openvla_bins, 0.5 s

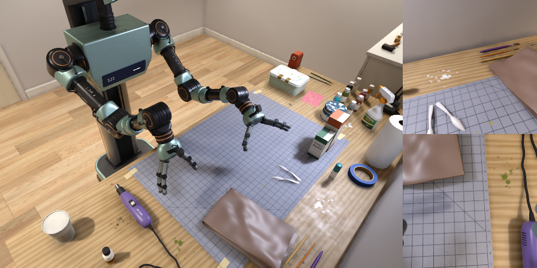R -76 150 901, 27 89 37, -71 44 -55, 126, tips 0 -75 146, 12 74 146, -12 74 147. L 264 27 1019, 48 81 -33, -87 41 -27, 126, tips 0 101 126, 12 -102 129, -12 -102 129. Camera 916, 4 -72 -70

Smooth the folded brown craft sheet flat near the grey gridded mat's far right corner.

done
